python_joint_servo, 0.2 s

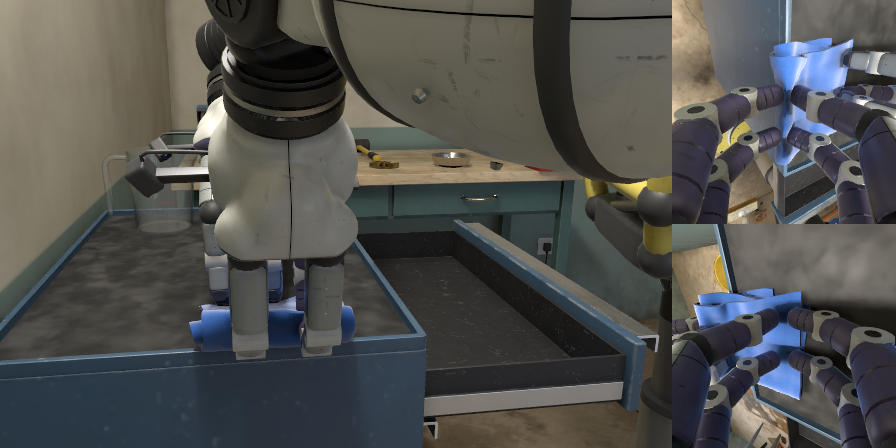R joints 111 0 -107 77 138 -54 138, 620 284 999, -17 51 -84, 20 -82 -54, 8, tips 29 -17 234, 29 17 234, -29 17 234, -29 -17 234. L joints 122 81 -109 123 -64 72 -31, 546 409 1012, 15 -47 -87, 27 -83 49, 3, tips 29 17 234, 29 -12 231, -29 -14 232, -29 15 233. Torso joints 565. Camera 404 945 1242, 16 -96 -24, -99 -16 0
right.servo_j([1.945, -0.002, -1.875, 1.351, 2.417, -0.944, 2.404])
right.gripper.move(0.008)
right.move_thumb(0.029, -0.017, 0.234)
right.move_index(0.029, 0.017, 0.234)
right.move_middle(-0.029, 0.017, 0.234)
right.move_ring(-0.029, -0.017, 0.234)
left.servo_j([2.130, 1.408, -1.905, 2.146, -1.116, 1.258, -0.543])
left.gripper.move(0.003)
left.move_thumb(0.029, 0.017, 0.234)
left.move_index(0.029, -0.012, 0.231)
left.move_middle(-0.029, -0.014, 0.232)
left.move_ring(-0.029, 0.015, 0.233)
torso.move(0.565)

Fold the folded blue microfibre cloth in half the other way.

right.servo_j([1.942, -0.002, -1.876, 1.353, 2.415, -0.940, 2.404])
right.move_thumb(0.029, -0.018, 0.234)
right.move_index(0.029, 0.017, 0.235)
left.servo_j([2.129, 1.409, -1.905, 2.146, -1.115, 1.257, -0.544])
left.gripper.move(0.000)
left.move_thumb(0.030, -0.009, 0.220)
left.move_index(0.029, 0.021, 0.214)
left.move_middle(-0.029, 0.021, 0.213)
left.move_ring(-0.029, -0.023, 0.213)
